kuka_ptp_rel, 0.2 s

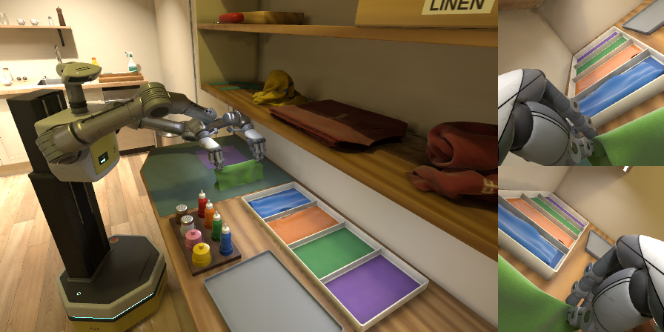R joints 118 17 -111 78 -96 97 -49, 636 -9 114, 18 -26 -95, 55 -77 32, 0, tips 18 45 134, 25 60 136, 7 58 134, -11 47 60. L joints 61 32 -28 79 70 -63 -13, 817 95 116, 20 -25 -95, -57 75 -32, 0, tips 18 -48 133, 27 -60 137, 6 -51 133, -11 -47 61. Torso joints 580. Base. Camera 796 -1111 699, -2 89 -46, 100 3 2

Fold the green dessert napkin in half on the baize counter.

R: PTP_REL {A1 -0.68, A2 -0.84, A3 1.14, A4 -0.65, A5 0.98, A6 -0.47, A7 0.63}
L: PTP_REL {A1 -0.74, A2 1.31, A3 -0.11, A4 1.01, A5 0.63, A6 -1.88, A7 0.27}
